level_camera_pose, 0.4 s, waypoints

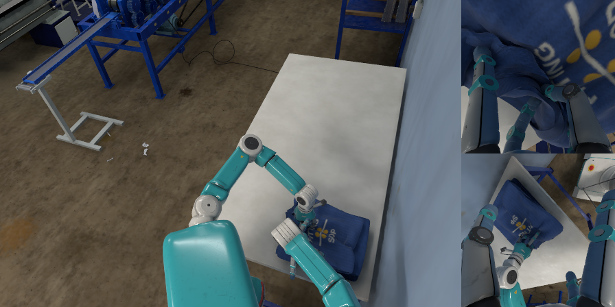R 117 1079 535, 25 94 25, -89 12 43, 126, tips 0 -73 123, 94 0 110, 0 73 123, -96 0 108. L 173 1336 778, -1 100 0, 92 0 -39, 2, tips 0 13 122, 81 0 120, 0 -2 118, -75 0 122. Base. Camera 1425, -8 74 67, 99 11 0
R529770384525594525411512543126t500500500i500500500m500500500r500500500 L543834445499600500592500461002t500500500i500500500m500500500r500500500 B500500500

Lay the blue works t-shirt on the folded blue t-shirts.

Ri502500498m500501500r501500501 L545835444500600500592500461000t500485492i504500498m500515489r499500500
